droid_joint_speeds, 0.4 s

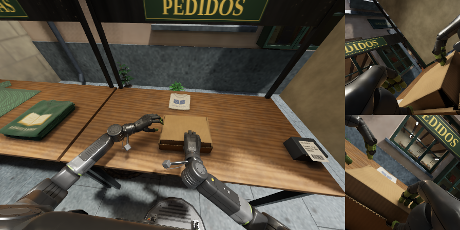R joints 11 18 -58 122 -39 -75 60, 402 -29 924, 53 2 -85, 85 2 53, 39, tips 15 20 124, 21 74 126, 5 75 125, -12 74 122, -27 76 110. L joints 13 41 -26 97 124 -33 -82, 474 135 943, 41 -63 -66, -37 55 -75, 39, tips 15 -20 125, 21 -74 126, 4 -74 125, -12 -75 121, -27 -77 109. Torso joints 369. Base. Camera 72 11 1463, 69 8 -72, 11 -99 0

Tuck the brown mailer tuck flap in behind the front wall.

[0.06, -0.01, 0.02, -0.02, 0.22, -0.10, -0.07, 0.60, 0.000, 0.000, 0.000, 0.000, 0.000, -0.002, 0.000, 0.000, 0.000, 0.000, 0.000, 0.000, 0.000, 0.000, 0.000, 0.03, -0.12, 0.03, -0.21, 0.02, -0.12, -0.14, 0.60, 0.000, 0.000, 0.000, 0.000, 0.000, 0.000, 0.000, 0.000, 0.000, 0.000, 0.000, 0.000, 0.000, 0.000, 0.000, -0.001, 0.000, 0.000, 0.000]
